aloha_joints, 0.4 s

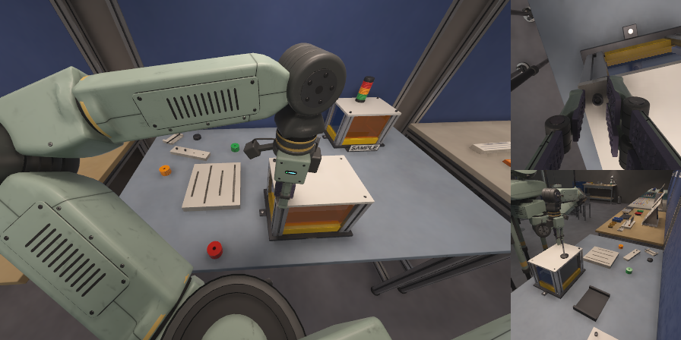R joints -49 119 52 132 44 94 -159, 442 -146 186, 0 0 -100, 90 -44 0, 19. Torso joints 618. Base. Camera 235 -22 501, 69 -19 -70, -27 -96 0
[-0.854, 2.071, 0.912, 2.304, 0.772, 1.648, -2.776, 0.16, 0.618, 0.000, 0.000, 0.000]

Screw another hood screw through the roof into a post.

[-0.858, 2.069, 0.912, 2.307, 0.773, 1.647, -2.775, 0.06, 0.618, 0.000, 0.000, 0.000]
